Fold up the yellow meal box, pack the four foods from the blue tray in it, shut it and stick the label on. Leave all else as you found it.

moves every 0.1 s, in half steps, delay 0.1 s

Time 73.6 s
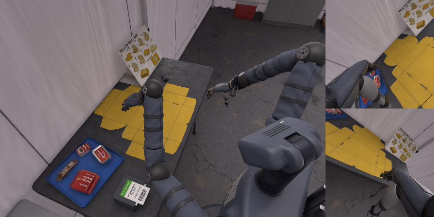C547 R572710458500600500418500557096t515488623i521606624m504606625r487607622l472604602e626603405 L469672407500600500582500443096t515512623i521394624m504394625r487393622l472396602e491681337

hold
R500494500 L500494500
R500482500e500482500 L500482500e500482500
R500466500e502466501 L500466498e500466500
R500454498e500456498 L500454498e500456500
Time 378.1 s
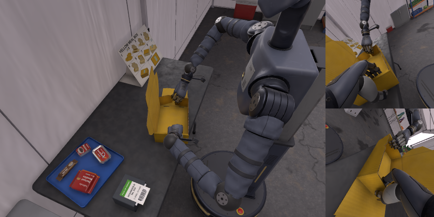C547 R518738487465593508479500402000t516540624i521552626m505552624r488547621l473549609e583641547 L517732412513597520491521403047t515484624i521422625m504422625r488422622l472419609e552682317

Re510514500 L498502500
Re522528499
Re528534497
Re530536497 L500500500
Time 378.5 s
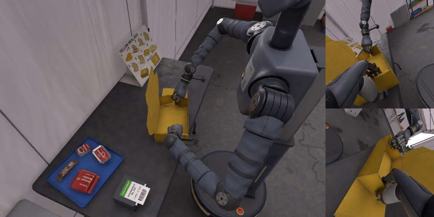C547 R518738487465593508480500402000t516540624i521552626m505552624r488547621l473549609e586644547 L517732412513597520491521403047t515484624i521422625m504422625r488422622l472419609e552682317

Re530536495
Re529536493
Re528536489
Re528538489
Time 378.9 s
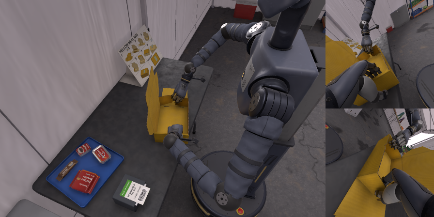C547 R518738487465593508479500402000t516540624i521552626m505552624r488547621l473549609e592651546 L517732412513597520491521403047t515484624i521422625m504422625r488422622l472419609e552682317

Re528538487
Re527538485
Re526538481
Re528540479
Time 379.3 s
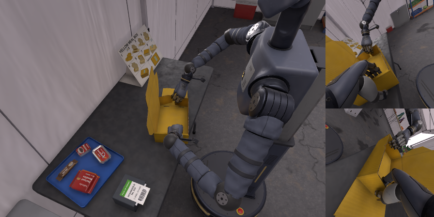C547 R518738487465593507479500402000t516540624i521552625m505552624r488547621l473549609e598658543 L517732412513597520491521403047t515484624i521422625m504422625r488422622l472419609e552682317

Re527542477
Re526544473
Re527546468
Re526546465
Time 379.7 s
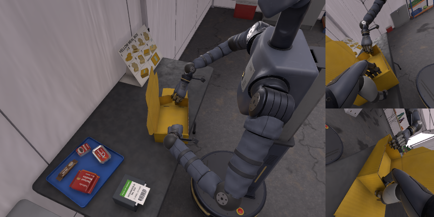C547 R518738487465593507480500402000t516540623i521551625m505552624r488547621l473549609e604667538 L517732412513597520491521403047t515484624i521422625m504422625r488422622l472419609e552682317

Re525548461
Re524548455
Re521548451
Re517550446
